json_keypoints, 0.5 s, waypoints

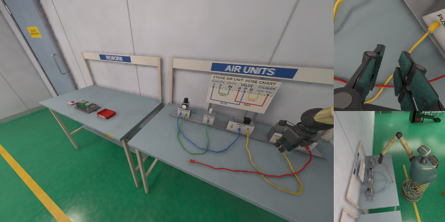R 693 -462 120, 27 -9 -96, 33 -93 18, 27. Base. Camera 136 25 600, 81 24 -54, 28 -96 0
{"arm": {"points": [660.8, -450.7, 235.1, 685.4, -440.2, 115.8, 700.6, -483.7, 124.3]}, "base": [0.0, 0.0, 0.000]}

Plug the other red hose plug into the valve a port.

{"arm": {"points": [592.0, -294.2, 224.8, 613.9, -277.8, 104.6, 651.5, -316.9, 119.2]}}
